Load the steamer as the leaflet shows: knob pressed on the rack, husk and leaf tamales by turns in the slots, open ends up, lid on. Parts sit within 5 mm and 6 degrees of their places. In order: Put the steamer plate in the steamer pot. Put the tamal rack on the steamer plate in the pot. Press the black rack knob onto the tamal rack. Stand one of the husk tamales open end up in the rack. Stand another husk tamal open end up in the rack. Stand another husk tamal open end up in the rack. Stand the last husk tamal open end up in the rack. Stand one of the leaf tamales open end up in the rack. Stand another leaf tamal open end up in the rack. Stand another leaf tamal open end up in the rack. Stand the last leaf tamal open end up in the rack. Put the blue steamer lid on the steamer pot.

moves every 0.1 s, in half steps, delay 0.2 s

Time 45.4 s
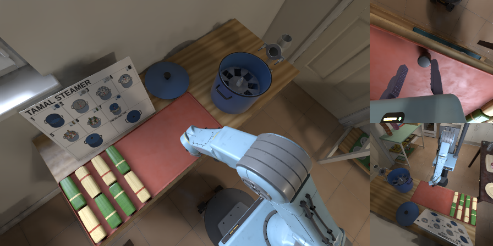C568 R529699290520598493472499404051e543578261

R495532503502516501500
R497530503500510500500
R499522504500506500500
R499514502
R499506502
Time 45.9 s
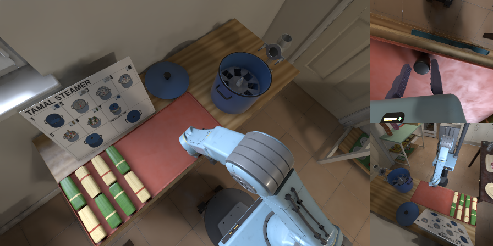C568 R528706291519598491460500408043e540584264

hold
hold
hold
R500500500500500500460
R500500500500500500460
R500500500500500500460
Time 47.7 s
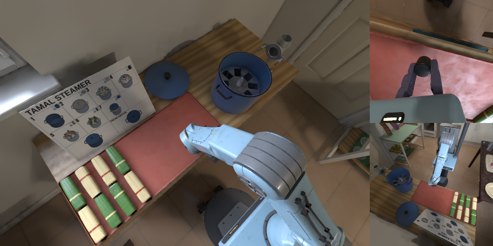C568 R529695293519598492460500409028e546575261

R524432546
R527434545e534474497
R529430546e532474497
R531432546e533478501
R532434549
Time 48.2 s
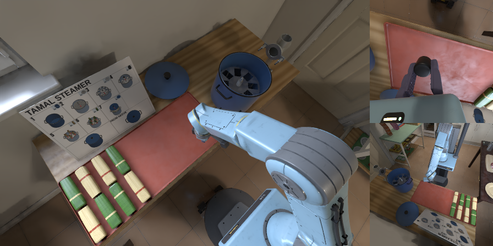C568 R534678303519598492460500409028e554568260

R530438548
R531442550
R538454558498496499500
R541468561498494499500
R544476566500492500500
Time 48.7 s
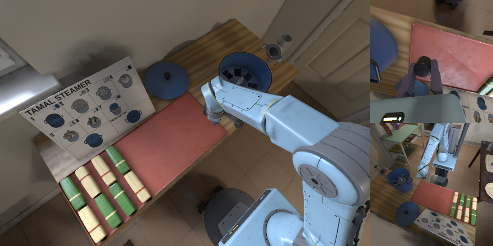C568 R543660316519598492460500409028e563563261

R547480569502492501500
R546484571500492500500
R548484572500492500500
R547484569500492500500
R547484569500490500500
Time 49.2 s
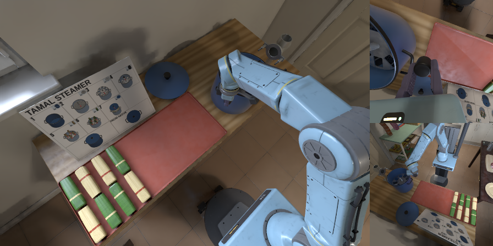C568 R556653336520598492467499406028e570567272

R548488572500492500500
R547494569502494501500
R549502570
R547512569500498500500
R547518567
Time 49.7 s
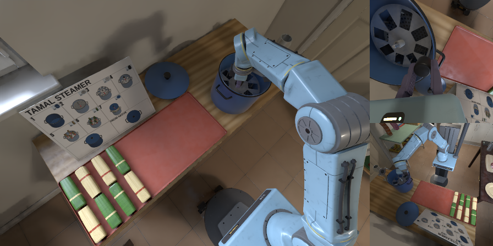C568 R568650354520598494473499404028e575573282

R545524562
R534536547
R520546531
R512542518
R504530507
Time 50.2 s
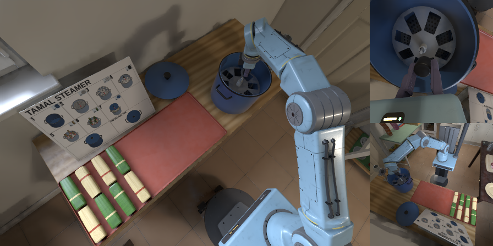C568 R580657371520598494474499403028e582589297

R500514500
hold
R500500500
hold
hold
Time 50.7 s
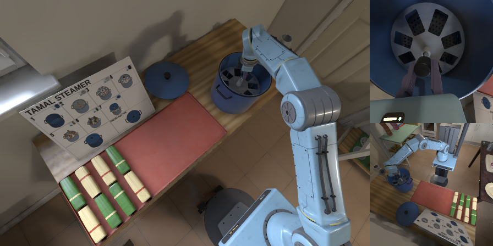C568 R581662373520598494474499403028e582591298

hold
R500502500
R499504502
R501508502
R501508502
R500508500
R500508500
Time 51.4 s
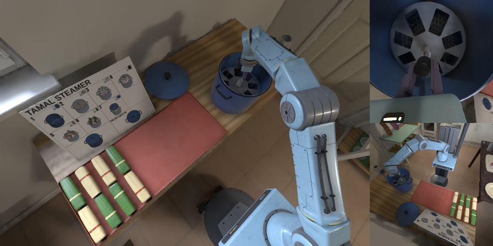C568 R581664373520598494474499403028e582592298

R500508500
R500508500
R500508500
R500508500
R500510500
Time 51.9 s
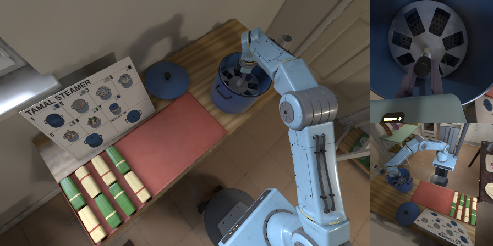C568 R581666373520598494474499403028e582593299

R500510500
R500510500
R500508500
R500508500
R500508500
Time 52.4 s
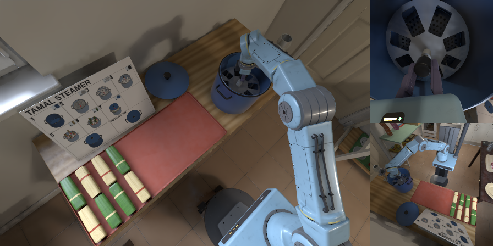C568 R581668373520598494474499403028e582593299

R500510500
R500508500
R500508500
R500508500
R500508500
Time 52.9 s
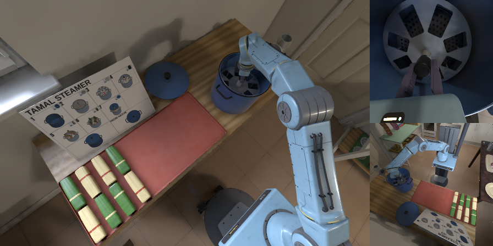C568 R581671373520598494474499403028e581595300

R500508500
R500508500
R500508500
R500508500
R500500500500500500500
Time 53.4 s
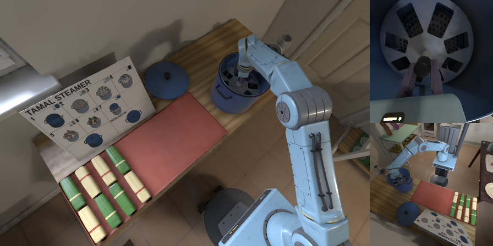C568 R581673373520598494474499403028e581595300

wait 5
R500500500
R500502500
R500506500
R500508500
R500510500
R500512500
hold
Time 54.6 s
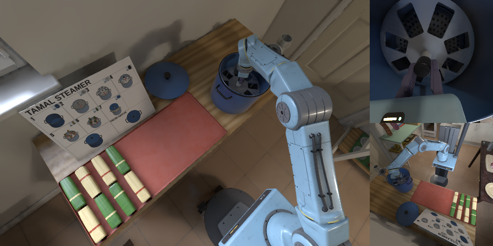C568 R581673373520598495474500403028e581595300

hold
R500508500
R500504500
R500500500
R500498500
R500496500
R500494500
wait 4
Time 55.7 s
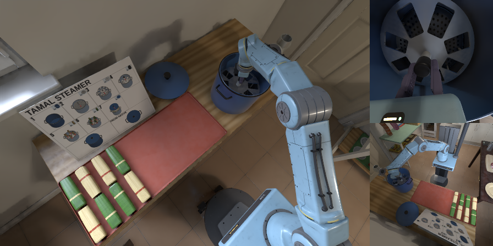C568 R581673373520598494474499403028e581595300

R500498500
R498500499
R499504498500500500515
R501502498500500500513
R500502500
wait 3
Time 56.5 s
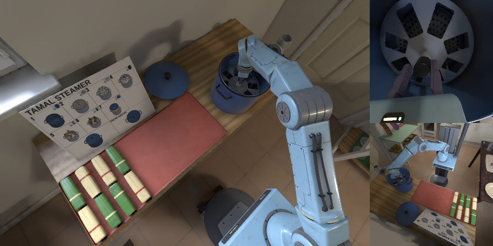C568 R581673373520598495474500403042e581595300

R499496498500500500504
R497488495500500500507
R497476495
R499466496500500500503
R501458498
R500458500500500500504
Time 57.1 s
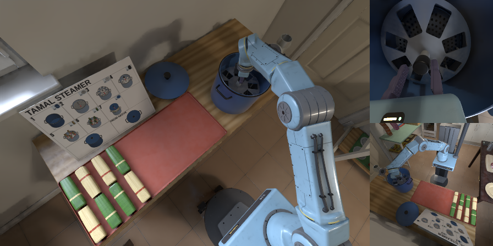C568 R581671372520598494474500403049e581593299

R499458502
R500462500
R500470500
R500482500
R500492500
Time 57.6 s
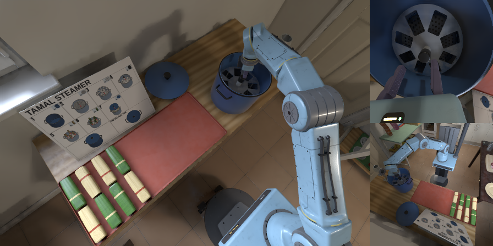C568 R581659372520598495474500403055e582589297

hold
hold
hold
R494498490500494500500
R488494478500488500500
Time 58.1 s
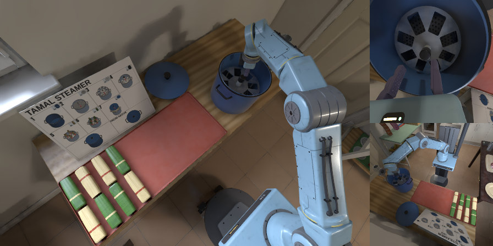C568 R581657372520598494474500403055e582588296

R475486462500480500500
R467482449500472500500
R462480437500468500500
R460482435500466500500
R460486437500466500500
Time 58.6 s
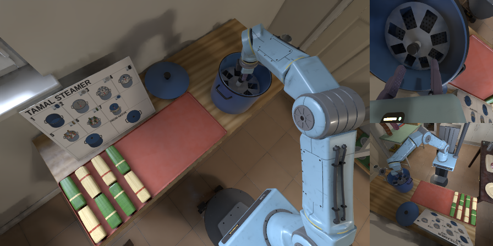C568 R575654363521598498492500400055e580580290

R459488439500468500500
R457488438500468500500
R458490436498466499500
R458494436498466499500
R455498438500466500500
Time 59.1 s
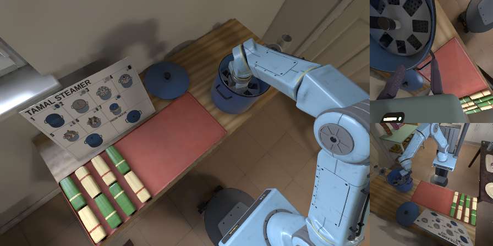C568 R564650345520598505523500403055e578566275

R455504439499466502500
R454508441499466502500
R452514441499466502500
R452518441498466501500
R452526443498466501500
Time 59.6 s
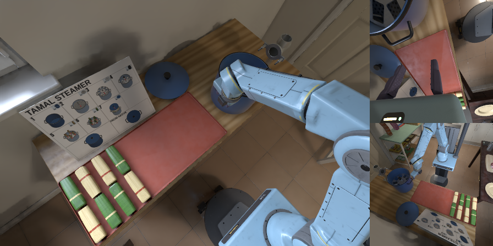C568 R552651328517598511553500415055e577558264

R449532444499466502500
R447534444499466502500
R449536446498466501500
R446538447498466501500
R446538449498466501500
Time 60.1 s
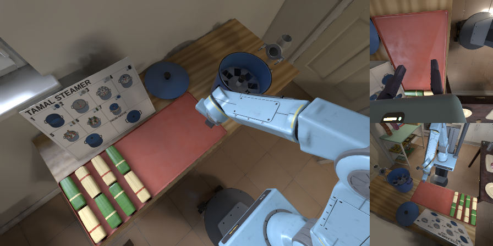C568 R538659313512598514577500437055e574557259

R446536449498466501500
R446534449496466501500
R443532451495466503500
R443532451497466503500
R443532453498466501500
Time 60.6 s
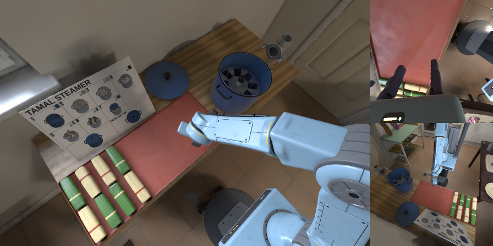C568 R523669299506599514594499465055e567559258

R441534452498466501500e457522496
R440536456498466501500
R440534454498466499500
R442532457496468499500
R438532455496466501500
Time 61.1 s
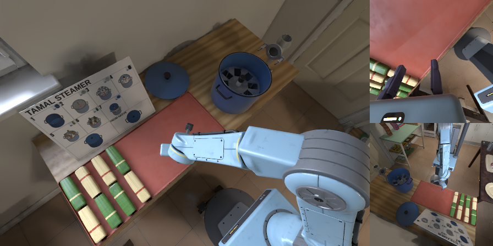C568 R507678286501599513600500497055e557565258

R437532457498466501500
R437530457498466499500
R437528457498466499500
R439526460498466501500
R438524462498466499500
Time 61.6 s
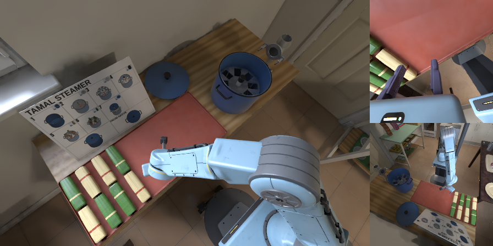C568 R490687274498599510596499528055e546574259

R436522463500466500500
R438518464500468500500
R445514466499470502500
R460510474499478502500
R474506482500486500500
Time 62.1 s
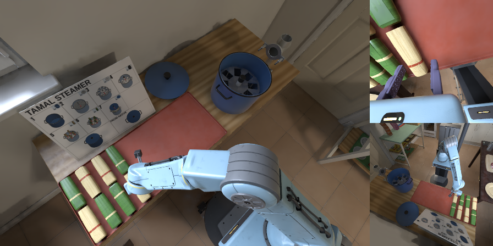C568 R472693263495600508581499559055e534586257

R488502492
R496500499500498500500
hold
hold
R500506500
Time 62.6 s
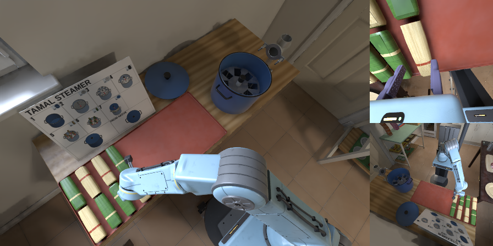C568 R469693261495600508577499564055e532588257

R498512499
R498520501
R498528501
R498534499
R496536499
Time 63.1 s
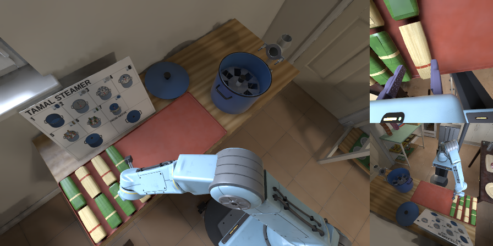C568 R468697261494600507577499564055e531590257

R496534499
R496532499
R497524497
R497516497
hold
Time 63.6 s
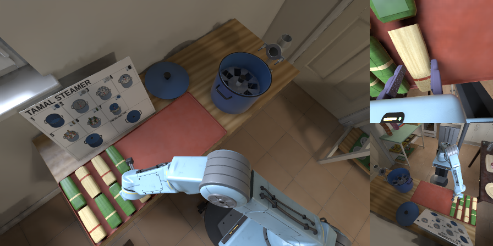C568 R467706261495600507577499564055e527596257

hold
hold
R500500500500500500460
R500500500500500500460
R500500500500500500460
R500500500500500500460
